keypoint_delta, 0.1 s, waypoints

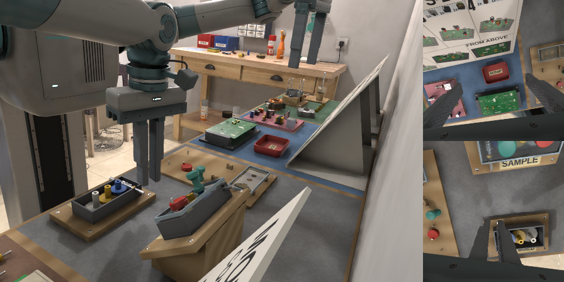R -95 276 486, 0 100 0, -73 0 -68, 15. L 242 80 782, 0 100 0, -57 0 -82, 128. Camera 342, 3 38 93, 100 -8 0

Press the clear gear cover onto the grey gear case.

R523490507503501495495501505 L501501500
